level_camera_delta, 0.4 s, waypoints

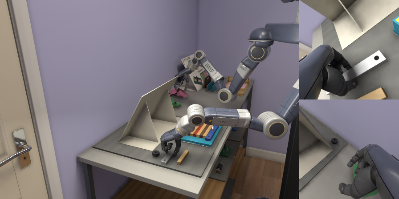R 185 433 1479, -6 97 -25, -97 0 23, 26, tips 15 18 125, 15 75 125, 6 43 74, -10 40 66, -21 39 60. L 74 572 939, -1 100 0, 88 1 -47, 9, tips 16 -29 124, 16 -63 125, 6 -43 71, -10 -40 63, -21 -39 57. Base. Camera 596, -1 32 95, 100 4 0

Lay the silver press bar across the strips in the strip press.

R500500500500500500501t500500500m500500500r500500500l500500500 L502494503500502500491t504467486i506532485m500500496r500500496l500499496 B500500500
